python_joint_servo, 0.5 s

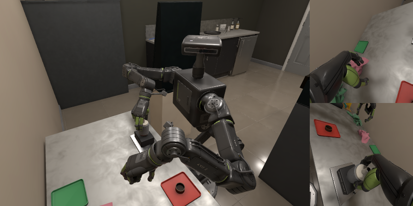R joints 96 26 -84 126 -113 70 -123, 363 51 942, 4 4 -100, 66 75 6, 52, tips 16 13 124, 23 81 125, 6 79 125, -10 43 56, -22 42 51. L joints 55 65 -18 99 84 -93 -6, 470 385 999, 0 0 -100, -89 47 0, 50, tips 16 -14 124, 24 -80 125, 6 -80 125, -10 -40 66, -22 -39 60. Torso joints 317. Base. Camera 542 741 1523, -29 -80 -53, -94 34 -1
right.servo_j([1.679, 0.446, -1.464, 2.197, -1.979, 1.218, -2.143])
right.gripper.move(0.052)
right.move_thumb(0.016, 0.013, 0.124)
right.move_index(0.023, 0.081, 0.125)
right.move_middle(0.006, 0.079, 0.125)
right.move_ring(-0.010, 0.043, 0.056)
right.move_little(-0.022, 0.042, 0.051)
left.servo_j([0.952, 1.141, -0.311, 1.719, 1.459, -1.627, -0.104])
left.gripper.move(0.050)
left.move_thumb(0.016, -0.014, 0.124)
left.move_index(0.024, -0.080, 0.125)
left.move_middle(0.006, -0.080, 0.125)
left.move_ring(-0.010, -0.040, 0.066)
left.move_little(-0.022, -0.039, 0.060)
torso.move(0.317)
base.move(0.000, 0.000, 0.000)

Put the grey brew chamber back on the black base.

right.servo_j([1.695, 0.411, -1.467, 2.146, -1.909, 1.245, -2.177])
right.gripper.move(0.038)
right.move_thumb(0.017, 0.028, 0.122)
right.move_index(0.022, 0.072, 0.124)
right.move_middle(0.006, 0.073, 0.124)
right.move_little(-0.021, 0.042, 0.051)
left.servo_j([0.952, 1.141, -0.311, 1.720, 1.459, -1.627, -0.103])
left.gripper.move(0.051)
left.move_middle(0.006, -0.079, 0.125)
left.move_little(-0.022, -0.040, 0.059)
